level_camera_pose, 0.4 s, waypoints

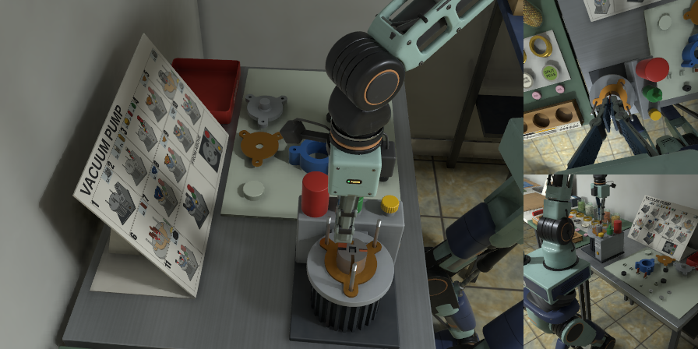R 105 658 510, 0 100 0, 9 0 100, 3. Base. Camera 873, -2 73 69, 100 2 0
R526665378500600500509500600003 B500500500

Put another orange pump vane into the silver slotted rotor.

R526666377500600500509500600000
